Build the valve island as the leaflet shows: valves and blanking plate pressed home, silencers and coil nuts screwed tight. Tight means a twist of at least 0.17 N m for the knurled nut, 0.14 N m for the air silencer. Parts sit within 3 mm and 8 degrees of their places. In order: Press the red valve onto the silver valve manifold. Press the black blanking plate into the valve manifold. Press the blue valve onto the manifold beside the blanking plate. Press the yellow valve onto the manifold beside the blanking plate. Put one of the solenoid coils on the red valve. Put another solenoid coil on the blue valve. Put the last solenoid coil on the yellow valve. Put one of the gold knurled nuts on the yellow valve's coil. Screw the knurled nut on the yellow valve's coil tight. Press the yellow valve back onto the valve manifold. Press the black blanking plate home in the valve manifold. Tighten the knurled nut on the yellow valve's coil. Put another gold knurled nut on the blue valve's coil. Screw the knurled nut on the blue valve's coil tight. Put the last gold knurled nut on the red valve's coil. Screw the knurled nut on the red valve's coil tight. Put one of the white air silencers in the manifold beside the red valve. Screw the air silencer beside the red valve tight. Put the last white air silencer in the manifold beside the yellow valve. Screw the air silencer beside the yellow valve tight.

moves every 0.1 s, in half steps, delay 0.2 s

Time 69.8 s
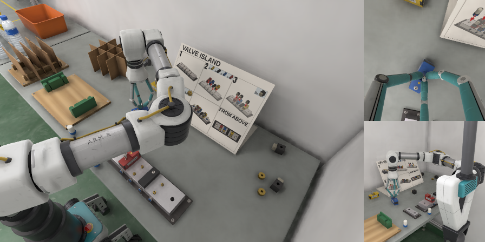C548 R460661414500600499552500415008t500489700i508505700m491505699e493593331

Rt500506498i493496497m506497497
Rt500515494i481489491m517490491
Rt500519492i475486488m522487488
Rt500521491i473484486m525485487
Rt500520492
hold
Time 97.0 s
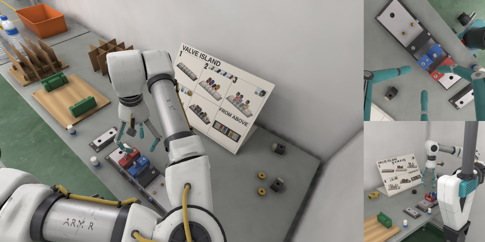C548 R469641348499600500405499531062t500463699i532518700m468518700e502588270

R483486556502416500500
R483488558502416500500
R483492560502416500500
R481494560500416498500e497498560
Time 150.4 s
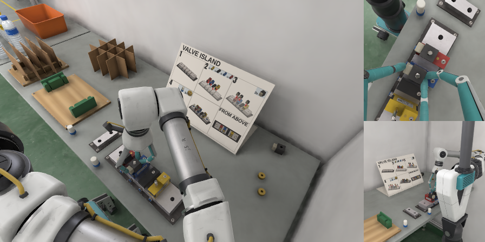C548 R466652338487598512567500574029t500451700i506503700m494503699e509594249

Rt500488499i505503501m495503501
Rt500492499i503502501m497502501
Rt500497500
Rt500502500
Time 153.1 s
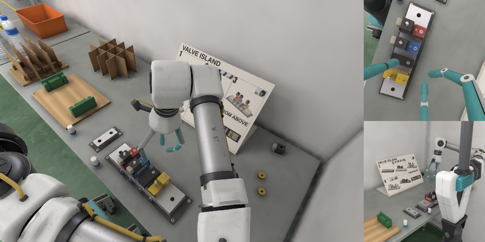C548 R492637340493599513582499558051t500435699i513508699m486508699e508591247

R603504487499528492500
R603504487499530492500
R603504489497530494500
R606502492497530494500
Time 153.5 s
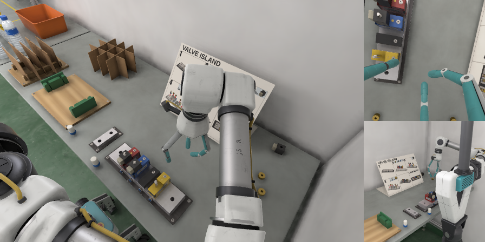C548 R512638338498599512590496543051t500435699i513508699m486508699e507591244

R604502499499532494500e505496510
R601502503501534492500
R601502507503536492500
R601504509505538493500
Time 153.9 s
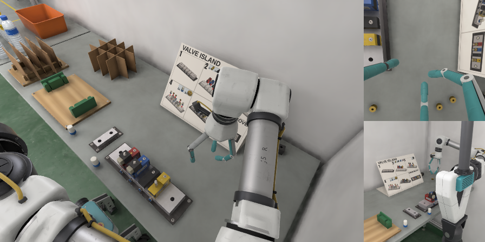C548 R531639336503599511597494524051t500435699i513508699m486508699e508591246

R604508513507538493500
R606512515507538493500
R604514519509538493500
R602516523509538493500
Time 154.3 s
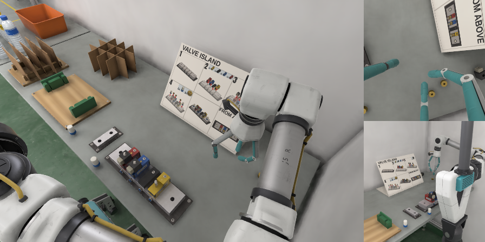C548 R551641338509599513600491501051t500435699i513508699m486508699e510592250

R601518527509538493500
R601520531507538493500
R596522538508536495500
R594524542508534495500
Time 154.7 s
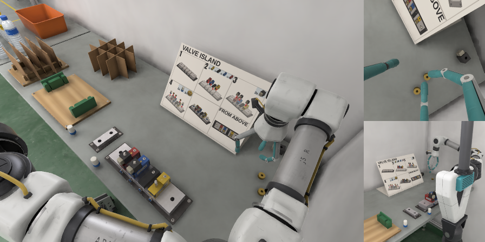C548 R570644342515598515597489478051t500435699i513508699m486508699e513593259

R589528546508530495500
R587532548508524497500
R581540553508520497500
R575546551508516497500
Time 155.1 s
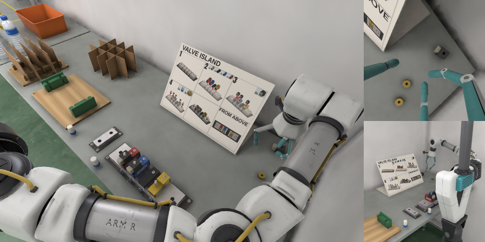C548 R588649349519597516590489458051t500435699i513508699m486508699e516595273

R556548543
R535542531
R516526517
hold
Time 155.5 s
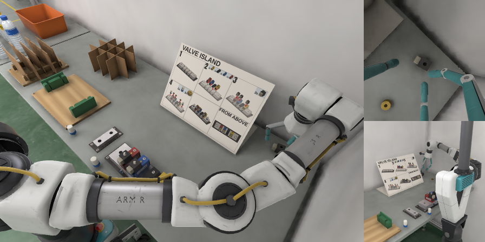C548 R601658358520596518586491450051t500435699i513508699m486508699e517597289

hold
hold
hold
hold
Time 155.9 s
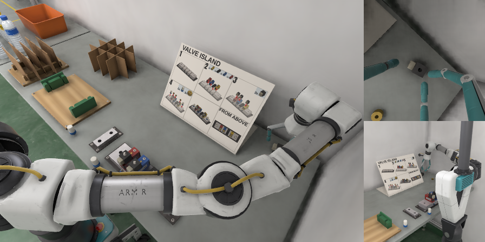C548 R603660359521596518586490450051t500435699i513508699m486508699e517597290

hold
R496494498
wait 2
R498500498500502500500
R500504500
R502512500
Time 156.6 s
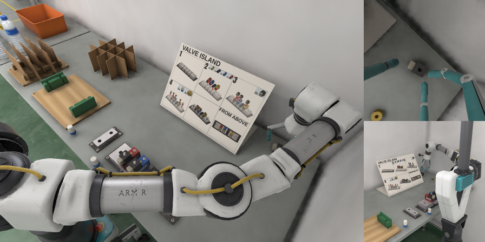C548 R603660359521596518586490450051t500435699i513508699m486508699e517597290

R502516502500502500500
R502518502
R502518502
R502518502
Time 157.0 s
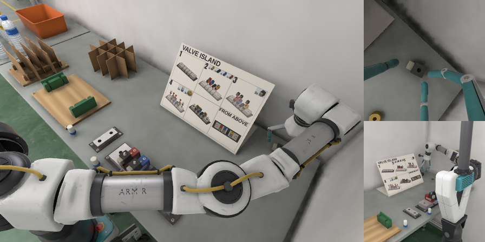C548 R604663359521596518585491449051t500435699i513508699m486508699e517598292

R502518502
R502514502
R500510502
hold
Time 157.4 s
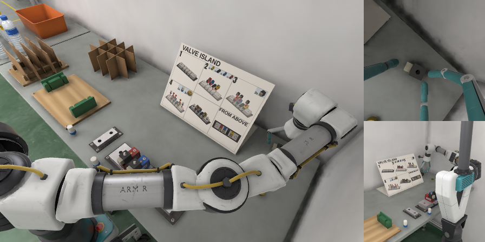C548 R605667360521596518585491449051t500435699i513508699m486508699e517599294

hold
hold
Rt500512501i495497501m504497501
hold
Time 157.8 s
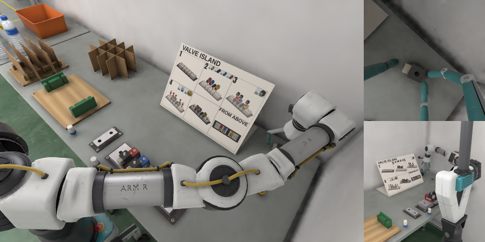C548 R606668360521596518585491449051t500435699i513508699m486508699e516600294

Rt500512500i495497500m505497500
Rt500512499i496497499m505497499
Rt500512499i497498499
Rt500512499i497498499m504498499
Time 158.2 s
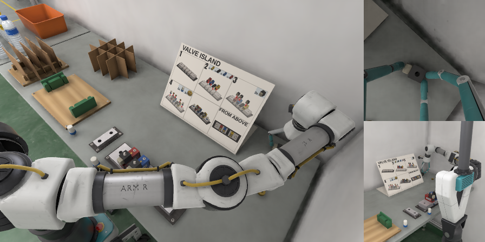C548 R606668360521596518585491449033t500450700i508505700m492505700e516600294

Rt500512499i496496499m506495499
Ri495492498m506493498
Ri494489496m506490497
Ri494488496m505488496
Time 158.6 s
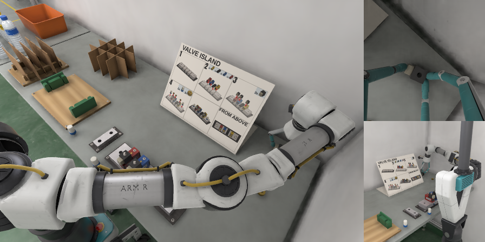C548 R606668360521596518585491449030t500454700i507506701m494506701e516600294

Ri495488496m505488496
hold
hold
R492478497
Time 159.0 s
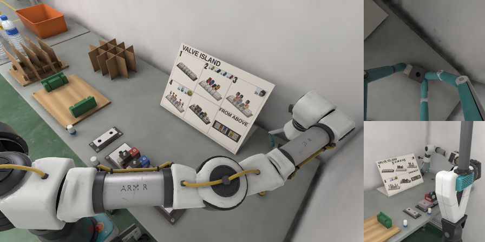C548 R606668360521596518585491449030t500451700i507503700m494503700e516600294

R487458493
R474436484500496500500
R457426474500492500500
R438432461500490500500
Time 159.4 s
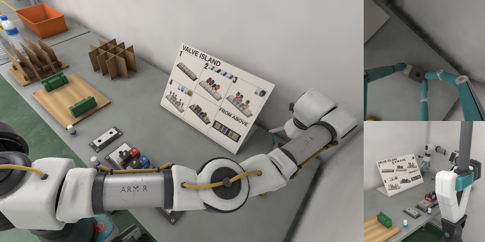C548 R604663359521596518586490449030t500451700i507503700m494503700e517598291

R424442455500488502500
R413454454500488502500
R412460456500486502500
R408464456500484502500
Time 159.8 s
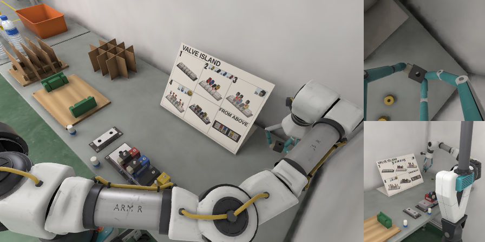C548 R593652352520596519589490455029t500451700i507503700m494503700e516596274

R406464458500482502500
R402470463500476502500
R402472465500470502500
R403476469500466502500
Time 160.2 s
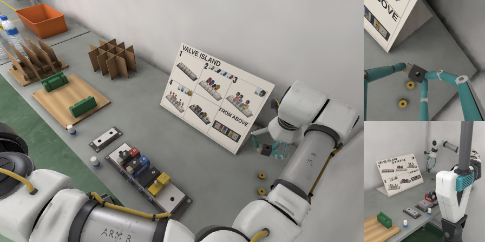C548 R576647345519596521593490465029t500451700i506503700m494503700e512595257

R403478469500464502500
R401480473500464502500
R399482475500466502500
R398484477500466504500
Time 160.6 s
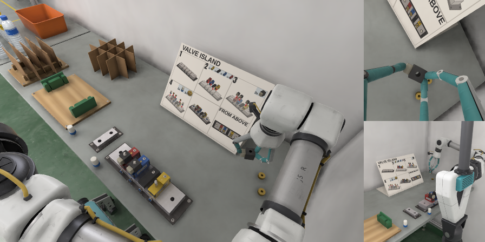C548 R559643339514596525598489485029t500451700i506503700m494503700e507593245

R398484479500466504500
R398484479500466502500
R398486481500466502500
R400488481498462502500
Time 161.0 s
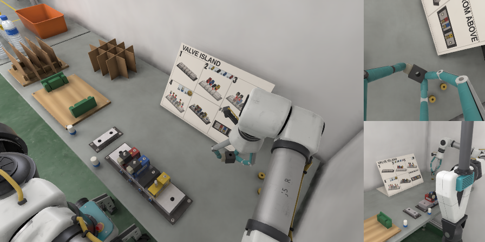C548 R541641336508596527599490506029t500451700i506503700m494503700e502591236

R400490481498460502500
R400490481498458502500
R396490481500458502500
R396490481500458502500
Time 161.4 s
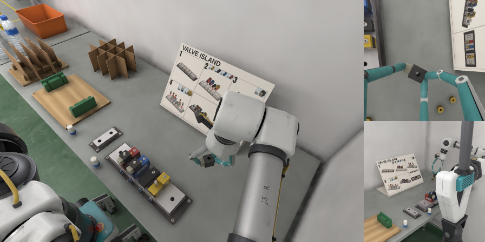C548 R523640332501596527595490529029t500451700i506503700m494503700e498589229

R398492479500460502500
R402494479500458502500
R403496477500458500500
R405496470500460500500
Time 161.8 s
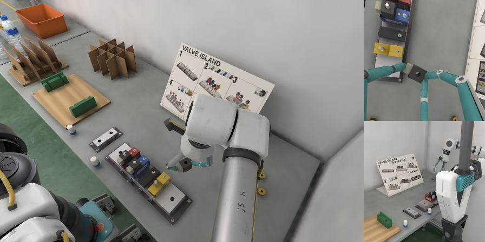C548 R504639329494596527585490552029t500451700i506503700m494503700e493586224

R408496464500464502500e462490461
R425504465500472502500
R445510471500482502500
R468512483
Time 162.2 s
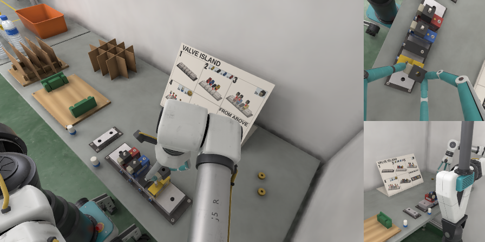C548 R488639323488596525571490570029t500451700i506503700m494503700e488584218

hold
hold
hold
hold
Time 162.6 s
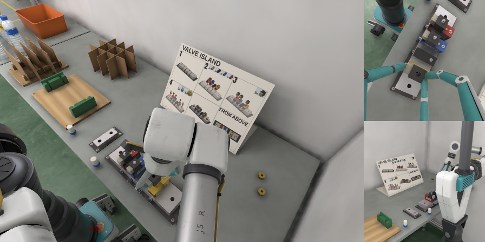C548 R484640321487596525569490572029t500451700i506503700m494503700e485584216

hold
hold
R498498502
hold
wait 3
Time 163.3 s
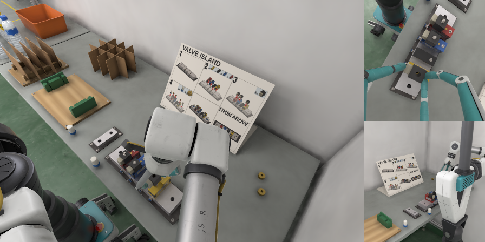C548 R485641321487596525569491572029t500451700i506503700m494503700e485584216

R498498500500498500500
R498502500
R498504500
R496504500
R496502500
R496502500
